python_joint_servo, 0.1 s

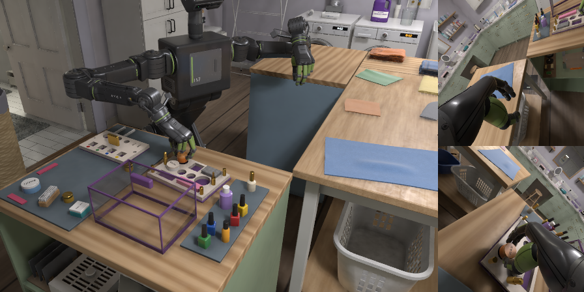R joints 87 85 -89 121 88 -51 1, 415 -310 51, 0 0 -100, 83 56 0, 30, tips 14 25 124, 24 69 125, 6 70 125, -10 43 56, -22 42 51. L joints 76 69 -41 125 88 -89 29, 400 250 204, 1 0 -100, -91 42 -1, 32, tips 15 -23 124, 24 -70 125, 7 -70 125, -10 -41 66, -21 -39 60. Torso joints 358. Base. Camera 1352 -825 698, -70 50 -50, 58 82 1
right.servo_j([1.513, 1.492, -1.546, 2.106, 1.538, -0.897, 0.022])
right.gripper.move(0.030)
right.move_thumb(0.014, 0.025, 0.124)
right.move_index(0.024, 0.069, 0.125)
right.move_middle(0.006, 0.070, 0.125)
right.move_ring(-0.010, 0.043, 0.056)
right.move_little(-0.022, 0.042, 0.051)
left.servo_j([1.328, 1.200, -0.723, 2.185, 1.532, -1.560, 0.501])
left.gripper.move(0.032)
left.move_thumb(0.015, -0.023, 0.124)
left.move_index(0.024, -0.070, 0.125)
left.move_middle(0.007, -0.070, 0.125)
left.move_ring(-0.010, -0.041, 0.066)
left.move_little(-0.021, -0.039, 0.060)
torso.move(0.358)
base.move(0.000, 0.000, 0.000)

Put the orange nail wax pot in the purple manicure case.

right.servo_j([1.506, 1.491, -1.549, 2.105, 1.533, -0.889, 0.022])
right.gripper.move(0.015)
right.move_thumb(0.015, 0.044, 0.119)
right.move_index(0.023, 0.060, 0.123)
right.move_middle(0.007, 0.061, 0.123)
right.move_little(-0.021, 0.041, 0.052)
